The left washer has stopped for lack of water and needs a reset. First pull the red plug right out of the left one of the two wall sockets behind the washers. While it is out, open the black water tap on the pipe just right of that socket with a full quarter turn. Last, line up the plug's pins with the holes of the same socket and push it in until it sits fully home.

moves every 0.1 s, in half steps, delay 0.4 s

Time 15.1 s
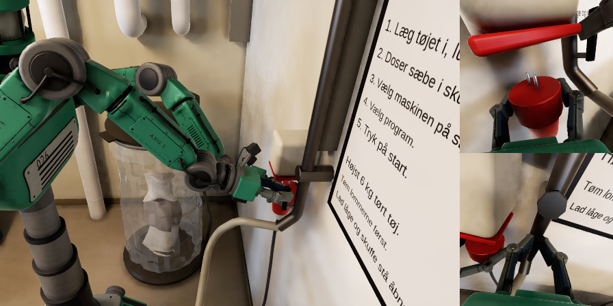C532 R542619394595530505508490401011e424546388 L549638417587500451451500413070e447584484

hold
hold
hold
hold
R499500502500500500500
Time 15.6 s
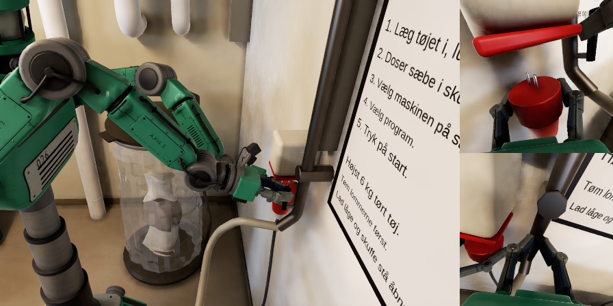C532 R542619394595531505508490401011e425546388 L549638418587500451451500413070e447584484

R496498502
R485494504498498499500 L496492502
R471488506e495488484 L494488501
R456482503e485478472 L494482501502500501500
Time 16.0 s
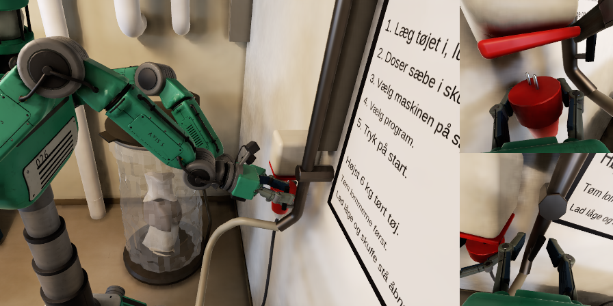C532 R541619394595530505508490401040e424546388 L549637418587500451451500413070e447584484

R447478499e480470466 L496478499
R441478497e474470471 L497476500
R441478497 L496476502499500502500
R446482500 L496480502500500503500
